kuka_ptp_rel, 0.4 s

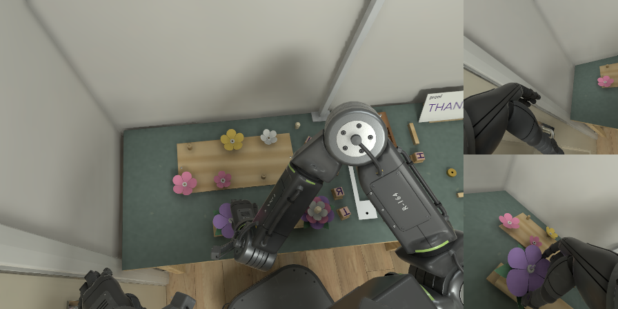R joints 116 -2 -122 123 71 -79 152, 387 25 106, 3 6 -100, 91 -41 0, 44, tips 12 1 105, 13 78 105, 5 37 58, -8 35 52, -18 33 47. L joints 27 137 14 137 117 -68 66, 328 269 388, 0 0 -100, -94 -34 0, 81, tips 13 10 103, 18 -89 104, 3 -90 105, -11 -90 102, -24 -88 86. Torso joints 704. Base. Camera 246 120 979, 32 -19 -93, -51 -86 0

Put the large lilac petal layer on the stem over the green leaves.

R: GRIP(50.3)
R: SET_thumb({thumb_x 0.3, thumb_y -3.6, thumb_z -0.1})
R: SET_index({index_x -0.1, index_y 5.3, index_z -0.1})
R: SET_middle({middle_x 0.0, middle_y 0.0, middle_z 2.1})
R: SET_ring({ring_x 0.0, ring_y -0.1, ring_z 1.1})
